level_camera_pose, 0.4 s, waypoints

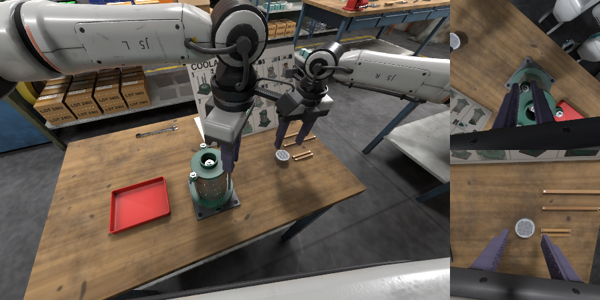R 208 418 377, 0 100 0, 98 0 21, 64. L 13 326 235, 0 100 0, -38 0 -92, 22. Base. Head -7 50. Camera 512, 0 77 64, 100 0 0
R552604344500600500598500521064 L503582309500600500462500408022 B500500500 E500500

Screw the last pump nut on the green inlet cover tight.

L503582309500600500457500410007
